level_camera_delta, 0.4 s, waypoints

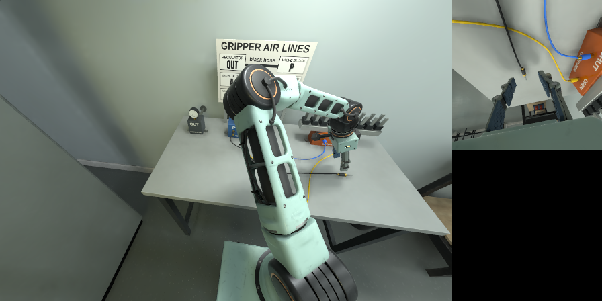R 494 510 405, 46 89 -1, 6 -2 100, 60. Base. Camera 607, 0 74 67, 100 0 0

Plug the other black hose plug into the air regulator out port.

R529514488500510499500 B500500500
